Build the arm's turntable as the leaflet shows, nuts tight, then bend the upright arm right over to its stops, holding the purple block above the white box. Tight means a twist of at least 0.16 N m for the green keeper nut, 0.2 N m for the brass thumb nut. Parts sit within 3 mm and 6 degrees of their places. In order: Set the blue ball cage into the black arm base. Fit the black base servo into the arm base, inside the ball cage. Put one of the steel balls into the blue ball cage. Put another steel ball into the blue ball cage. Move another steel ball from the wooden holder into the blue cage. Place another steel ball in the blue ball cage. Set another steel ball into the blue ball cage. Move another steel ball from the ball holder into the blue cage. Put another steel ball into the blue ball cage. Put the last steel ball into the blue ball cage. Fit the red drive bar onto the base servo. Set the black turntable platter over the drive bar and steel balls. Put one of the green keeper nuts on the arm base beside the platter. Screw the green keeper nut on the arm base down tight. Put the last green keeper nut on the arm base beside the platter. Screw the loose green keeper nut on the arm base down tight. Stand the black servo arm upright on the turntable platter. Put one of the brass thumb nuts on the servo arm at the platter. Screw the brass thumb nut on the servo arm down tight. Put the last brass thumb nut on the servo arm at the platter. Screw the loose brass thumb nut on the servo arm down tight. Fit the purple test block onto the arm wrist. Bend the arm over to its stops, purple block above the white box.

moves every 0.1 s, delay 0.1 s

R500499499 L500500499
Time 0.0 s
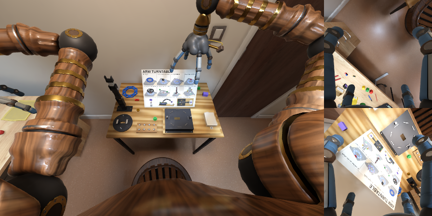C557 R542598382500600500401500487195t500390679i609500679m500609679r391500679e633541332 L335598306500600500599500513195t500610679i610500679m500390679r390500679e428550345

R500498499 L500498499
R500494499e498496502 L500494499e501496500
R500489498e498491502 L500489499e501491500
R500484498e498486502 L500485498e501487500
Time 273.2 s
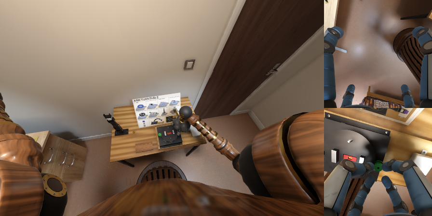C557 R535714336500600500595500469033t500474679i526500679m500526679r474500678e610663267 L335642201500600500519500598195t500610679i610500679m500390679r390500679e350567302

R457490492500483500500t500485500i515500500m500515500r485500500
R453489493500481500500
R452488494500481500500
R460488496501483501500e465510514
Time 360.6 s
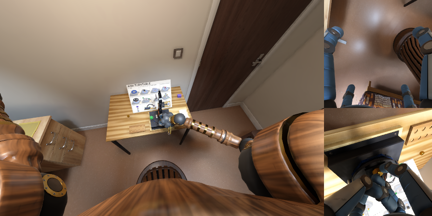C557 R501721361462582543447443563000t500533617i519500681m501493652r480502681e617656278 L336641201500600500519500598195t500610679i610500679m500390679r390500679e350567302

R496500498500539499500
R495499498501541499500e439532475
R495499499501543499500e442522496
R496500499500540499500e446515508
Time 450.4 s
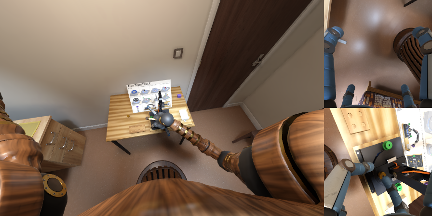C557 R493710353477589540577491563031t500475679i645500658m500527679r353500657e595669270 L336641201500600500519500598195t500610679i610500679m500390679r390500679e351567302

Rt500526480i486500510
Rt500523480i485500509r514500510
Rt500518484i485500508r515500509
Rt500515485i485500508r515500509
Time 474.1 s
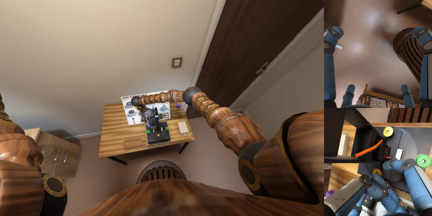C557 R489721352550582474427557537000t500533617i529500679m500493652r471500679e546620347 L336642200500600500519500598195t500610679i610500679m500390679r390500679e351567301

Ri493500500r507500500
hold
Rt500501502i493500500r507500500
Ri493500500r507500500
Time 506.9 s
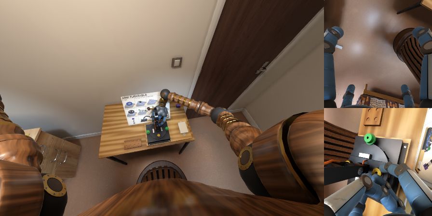C557 R490721353468582453547557568000t500533617i519499681m500493652r480501681e593644322 L336641200500600500519500598195t500610679i610500679m500390679r390500679e350567301

R502499497500519501500
R501500498500508500500
hold
R500500499500500500500
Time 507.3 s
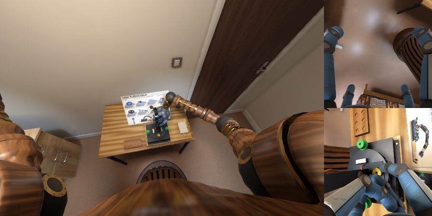C557 R490721353460582459558557558000t500533617i519499681m500493652r480501681e597648315 L336642201500600500519500598195t500610679i610500679m500390679r390500679e350567302

hold
Rt500501505i507500500r493500501
Rr493500500
Rt500501502i507501500
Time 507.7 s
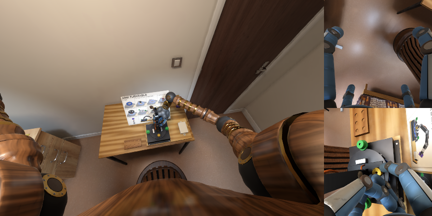C557 R490721353460582459558557558000t500533617i521499681m500493652r478501681e597648315 L336642200500600500519500598195t500610679i610500679m500390679r390500679e350567302

R501499499i507501500r494500500
Ri505501499r497500499
Rt500501503r497500499
Rt500501504i501500499r499500498
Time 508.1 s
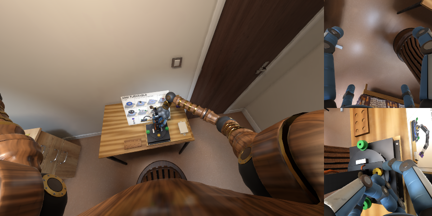C557 R490721352460582459558557558000t500533617i529500680m500493652r471501680e597648315 L336642200500600500519500598195t500610679i610500679m500390679r390500679e351567302

hold
Rt500501505
Ri501500499
Rr499499500
Rt500501502
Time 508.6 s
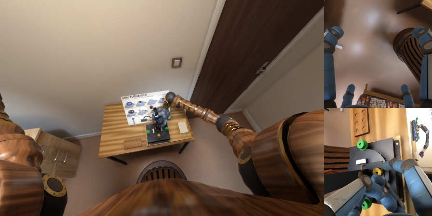C557 R490721352460582459558557558000t500533617i529500679m500493652r471500679e597648315 L336642200500600500519500598195t500610679i610500679m500390679r390500679e351567302

hold
R501500499500497500500
R500500500500488500500t500501503
R499500501500477500500t500501504e478481533
R497499501500469500500
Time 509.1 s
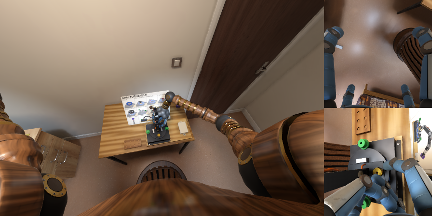C557 R490721353465582454550557565000t500533617i530500679m500493652r470500679e592644322 L336642201500600500519500598195t500610679i610500679m500390679r390500679e350567302

R496499501500464500500t500501505
R495499500500460500500e450473539
R495498499501456500500e444471536
R495498499501454500500t500501502e441473528
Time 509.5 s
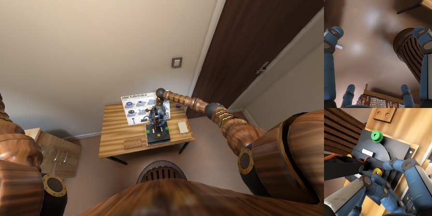C557 R489721352495582443506558582000t500533617i530500679m500493652r470500679e573633338 L336642200500600500519500598195t500610679i610500679m500390679r390500679e351567301

R495499497501453500500e441477521
R495499496501452499500e445480514
R496499496501452499500t500501503e451482509
R497499496501457500500t500501504e463485506
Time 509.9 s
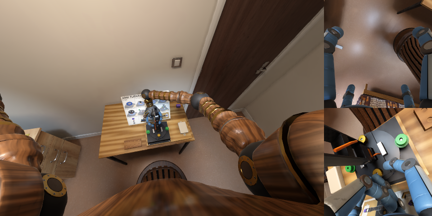C557 R488721352530582451457557570000t500533617i530500679m500493652r470500679e555626344 L336642200500600500519500598195t500610679i610500679m500390679r390500679e351567301

R499499496500466500500e474489503
R500499496500478500500t500501505
R500500498501490500500
hold
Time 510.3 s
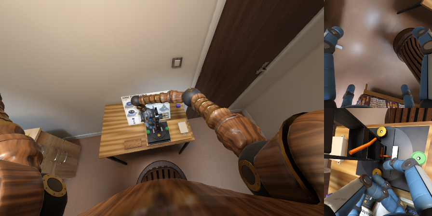C557 R488721352550582473427557538000t500533617i530500679m500493652r470500679e545621346 L336642200500600500519500598195t500610679i610500679m500390679r390500679e351567302

Rt500501502
R501499499
Ri493500500r507500500
Rt500501503
Rt500501504i493500500r507500500
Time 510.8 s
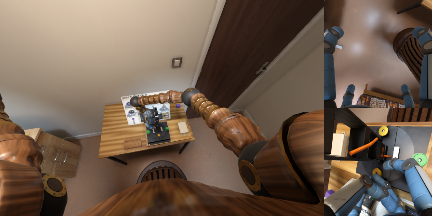C557 R487721352551582474427557538000t500533617i527500679m500493652r473500679e545621346 L336642200500600500519500598195t500610679i610500679m500390679r390500679e351567301

Ri493500500r507500500
Rt500501505i493500500r507500500
Ri493500499r508500499
Ri492500498r509501498
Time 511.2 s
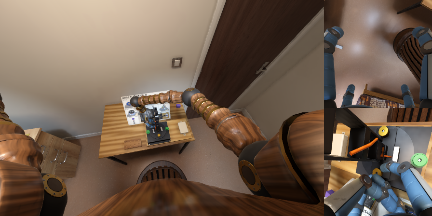C557 R487721352551582474427557538000t500533617i520500680m500493652r479500680e544621346 L336642200500600500519500598195t500610679i610500679m500390679r390500679e351567301

Rt500501502i491501498r511501496
hold
Ri490501496
Rt500501503
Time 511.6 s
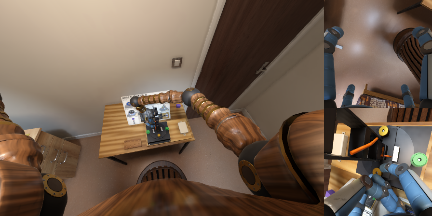C557 R487721352551582474427557538000t500533617i519500681m500493652r480500681e544621346 L336642200500600500519500598195t500610679i610500679m500390679r390500679e351567301

Rt500501504
hold
R502500499500505500500
R503500500500512500500
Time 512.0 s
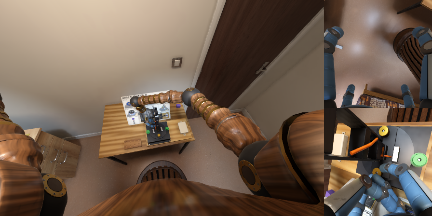C557 R487721352550582473428557539000t500533616i519500681m500493652r480500682e545621346 L336642200500600500519500598195t500610679i610500679m500390679r390500679e351567302

R504500500500522500500
R504500501500532500500e516509497
R505501501499538500500e524511496
R506500501499541501500e533515493
